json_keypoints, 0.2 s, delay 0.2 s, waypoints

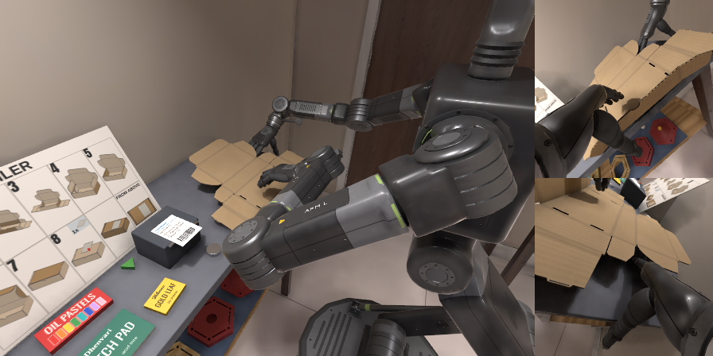R 585 -249 790, 1 5 -100, 25 97 5, 96, tips 16 -27 116, 26 141 100, 4 153 102, -18 145 98, -40 121 87. L 398 -15 846, 22 -5 -97, -95 22 -22, 96, tips 15 12 123, 21 -104 125, 4 -106 125, -13 -107 121, -28 -103 103. Base. Camera 97 631 1364, 40 -74 -55, -88 -48 1
{"right": {"points": [583.1, -255.2, 909.9, 570.5, -305.5, 787.1, 599.1, -193.2, 793.0], "thumb": [16.0, -27.5, 116.3], "index": [26.2, 140.8, 100.5], "middle": [4.1, 153.3, 101.6], "ring": [-18.0, 144.9, 97.7], "little": [-39.5, 121.5, 87.5]}, "left": {"points": [371.4, -9.0, 962.5, 342.6, -2.1, 832.6, 452.7, -27.7, 858.6], "thumb": [14.9, 12.0, 122.9], "index": [21.2, -104.3, 124.7], "middle": [4.1, -106.5, 125.0], "ring": [-12.8, -106.7, 121.2], "little": [-27.8, -102.6, 103.2]}, "base": [0.0, 0.0, 0.000]}

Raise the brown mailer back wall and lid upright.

{"right": {"points": [582.5, -255.0, 909.5, 570.0, -305.3, 786.7, 598.6, -193.0, 792.7], "thumb": [15.8, -27.9, 116.1], "index": [26.0, 141.1, 99.6], "middle": [4.7, 153.1, 101.4], "ring": [-17.2, 144.6, 97.3], "little": [-39.9, 122.2, 86.1]}, "left": {"points": [371.4, -19.0, 963.2, 343.3, -14.3, 833.0, 454.0, -35.8, 860.0], "thumb": [14.9, 12.4, 123.6], "index": [21.2, -106.1, 124.5], "middle": [4.1, -106.5, 125.4], "ring": [-12.8, -106.9, 121.1], "little": [-28.3, -104.3, 102.1]}, "base": [0.0, 0.1, 0.000]}
